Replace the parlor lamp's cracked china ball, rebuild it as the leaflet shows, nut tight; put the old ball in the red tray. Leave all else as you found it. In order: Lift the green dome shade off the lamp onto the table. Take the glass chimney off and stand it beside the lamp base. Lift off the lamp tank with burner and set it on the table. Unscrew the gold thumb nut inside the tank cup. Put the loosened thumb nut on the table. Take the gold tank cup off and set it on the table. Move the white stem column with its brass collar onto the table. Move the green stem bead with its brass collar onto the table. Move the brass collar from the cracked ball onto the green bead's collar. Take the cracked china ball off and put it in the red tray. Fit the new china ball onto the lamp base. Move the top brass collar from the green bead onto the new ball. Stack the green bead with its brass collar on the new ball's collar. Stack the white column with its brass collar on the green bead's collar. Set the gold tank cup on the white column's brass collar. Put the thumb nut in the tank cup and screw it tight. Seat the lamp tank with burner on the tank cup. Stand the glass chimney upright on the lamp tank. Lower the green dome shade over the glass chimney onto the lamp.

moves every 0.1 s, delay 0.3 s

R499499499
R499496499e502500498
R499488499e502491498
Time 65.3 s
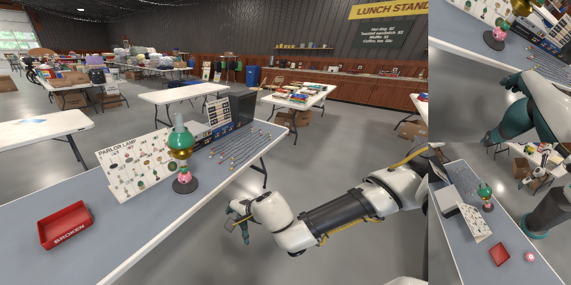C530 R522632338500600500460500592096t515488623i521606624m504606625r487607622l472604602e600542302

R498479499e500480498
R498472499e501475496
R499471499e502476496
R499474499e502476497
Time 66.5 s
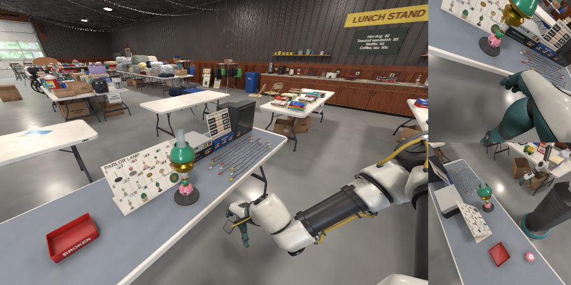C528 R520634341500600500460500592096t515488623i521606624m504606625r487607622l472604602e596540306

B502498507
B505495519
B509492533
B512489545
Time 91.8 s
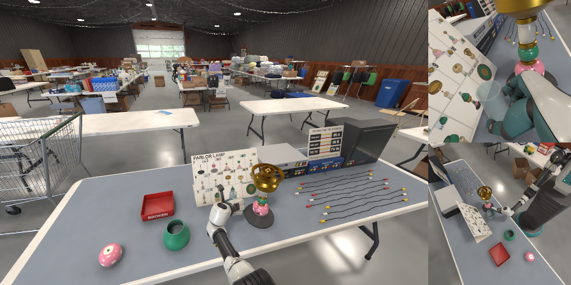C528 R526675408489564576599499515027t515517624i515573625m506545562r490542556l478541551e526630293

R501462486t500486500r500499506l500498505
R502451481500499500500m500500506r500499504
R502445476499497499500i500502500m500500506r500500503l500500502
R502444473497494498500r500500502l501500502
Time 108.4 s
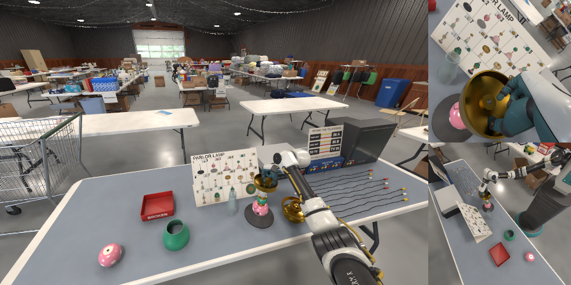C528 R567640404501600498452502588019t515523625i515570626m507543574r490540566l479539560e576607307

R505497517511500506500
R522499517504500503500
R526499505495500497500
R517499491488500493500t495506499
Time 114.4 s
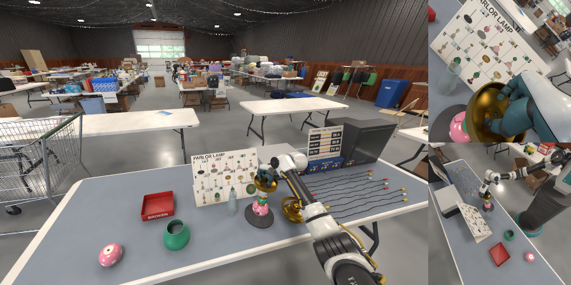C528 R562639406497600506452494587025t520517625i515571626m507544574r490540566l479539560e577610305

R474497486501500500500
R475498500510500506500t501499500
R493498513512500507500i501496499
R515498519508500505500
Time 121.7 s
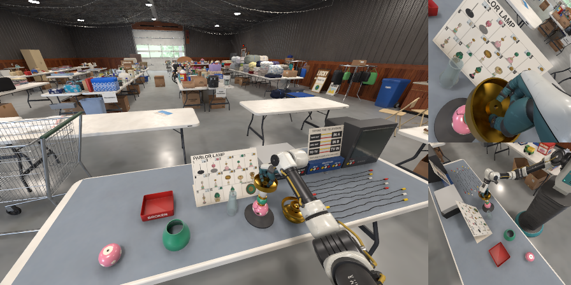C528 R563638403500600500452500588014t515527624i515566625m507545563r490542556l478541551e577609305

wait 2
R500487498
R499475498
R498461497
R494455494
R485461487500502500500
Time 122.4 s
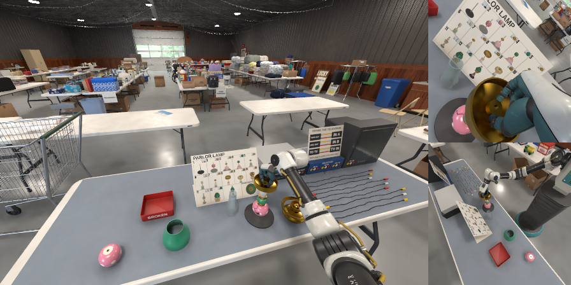C528 R563638403500600500452500588014t515527624i515566625m507545563r490543556l478542551e577609305

R474475479499504500500
R463491470499505500500
R457503465500506500500
R458519466500507501500
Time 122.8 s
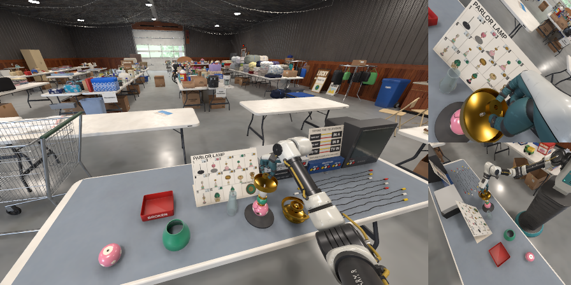C528 R560623401500600501453500588014t515527624i515566625m507545563r490543556l478542551e579605307

R462533470500507501500
R469544475499506500500
R473549479499506500500
R476551481500506500500
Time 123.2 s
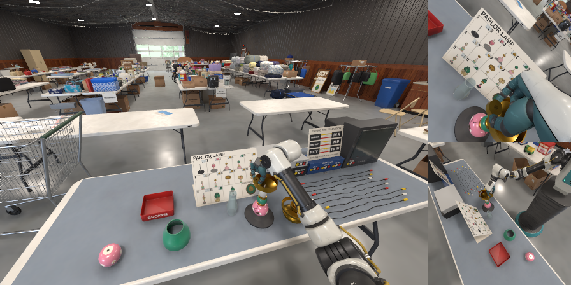C528 R546624390500600501460500592013t515527624i515566625m507545563r490543556l478542551e577613301

R477551481500506500500
R477552481500506500500
R477551481500506500500
R476551481500506500500
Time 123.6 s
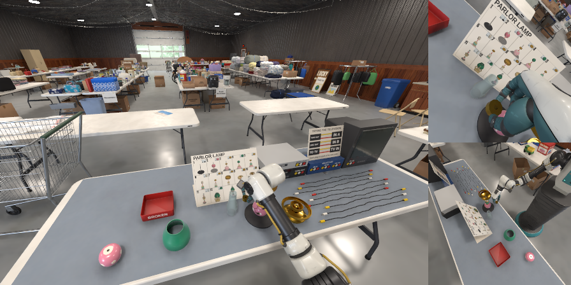C528 R536640382500600500468500595013t515527624i515566625m507545563r490543556l478542551e567628290

R476552481500506500500
R476552481500507500500
R478551482500506499500
R484548487501504499500
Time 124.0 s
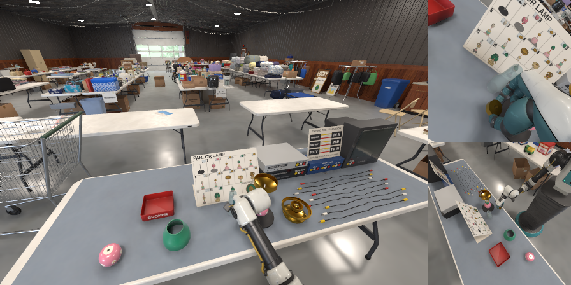C528 R527660375499600500475500597013t515527624i515566625m507545563r490543556l478542551e553638277

R491543492501502500500
R496532496
R499521498
R499510499
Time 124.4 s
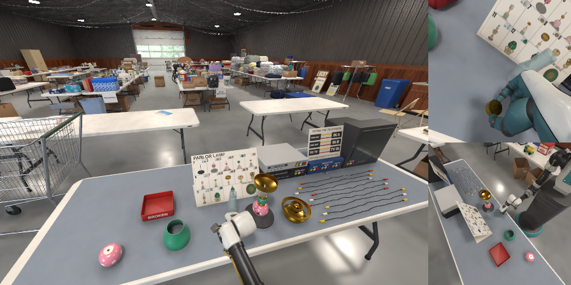C528 R518684368500600499484501599013t515527624i515565625m507545563r490543556l478542551e541642267

hold
hold
hold
hold
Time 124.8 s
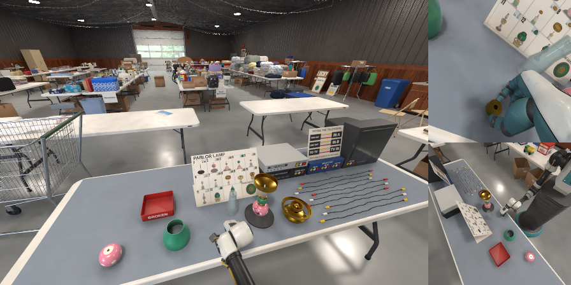C528 R517694367500600500485500599013t515527624i515565625m507545563r490543556l478542551e540642266

hold
R500498500
R500499501
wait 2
R500498499
hold
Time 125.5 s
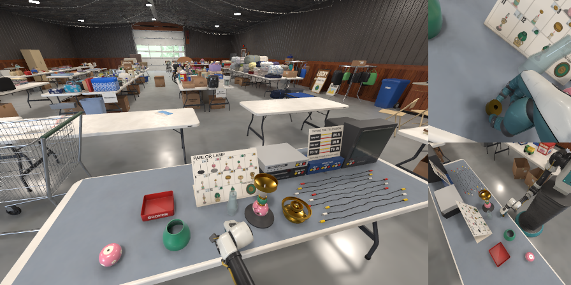C528 R517694367500600500485500599013t515527624i515565625m507545563r490543556l478542551e540642266

Rt501509498i501491498
R499498499t500503499i500497499
R499497499t500499500i500501500
R499496499t500497500i500503500
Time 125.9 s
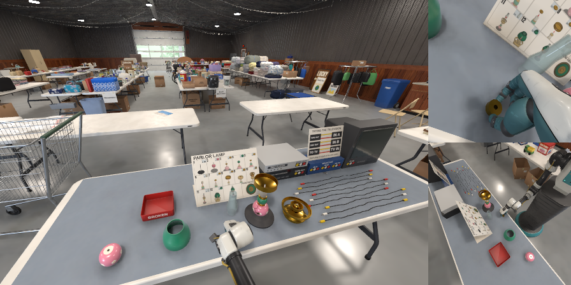C528 R517694368500600500485500599013t515527624i515565625m507545563r490543556l478542551e540642266

R499495499t500495500i500505500
R499487499t500490500i500510500m500499505r500498503l500498504
R500477500500501500500t500493500i500508500m500498507r500499503l500499503
R505463504500504500500m500498507r500498506l501498505
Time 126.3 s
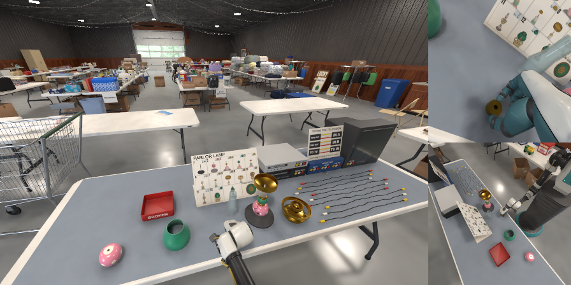C528 R517694367500600500485500599016t515525624i515568626m507545563r490543556l478542551e540642266

R509452508500507500500m499500506
R514446512500510499500m499501504l500500502
R518445515500512499500r500500502l500500502
R520446516499513500500m500500502r500500502l501499502
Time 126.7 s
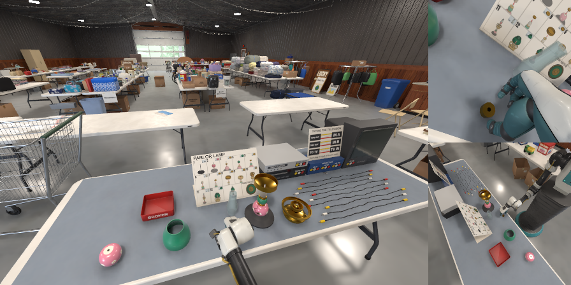C528 R518686368499600500487500599028t515517624i515577626m507543569r490542560l478540554e541642266

R520445517500514500500r500500502l501499503
R519445517500514500500r500500502
R519446516500514499500
R519446516500514499500
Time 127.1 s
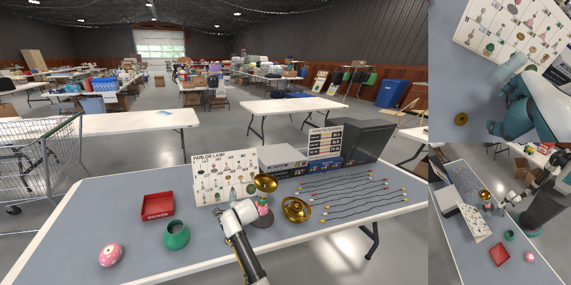C528 R524668373500600500500500600029t515517624i515577626m506544573r490541563l478539557e544640275

R520446517500514500500
R523449519500514500500
R528454522499515499500
R534464527500516499500
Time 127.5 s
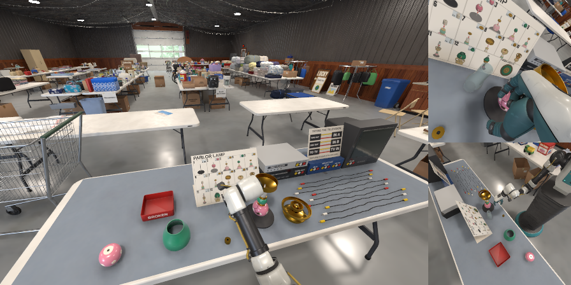C528 R532645380500600500521500598029t515516624i515577626m506543574r490541566l479539559e546634287

R539473531500517500500
R541487532500516500500
R539496532500514500500
R531502525501510499500
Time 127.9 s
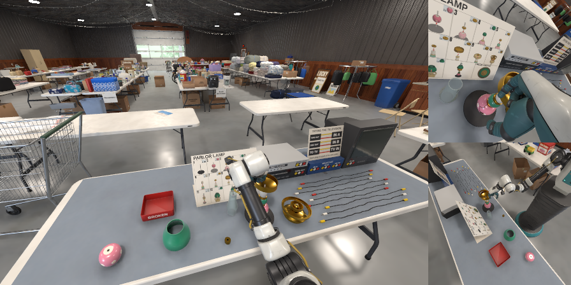C528 R541629387500600500538500593029t515516624i515577626m506543574r490541566l479539560e548624302

R522502517501507499500
R511501508
hold
hold
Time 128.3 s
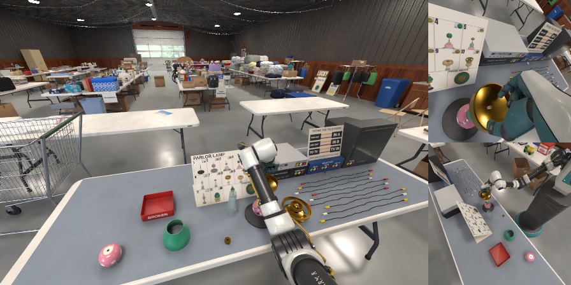C528 R558625401499600499557501582029t515517624i515577626m506543574r490541566l479539560e552615311

hold
hold
hold
hold
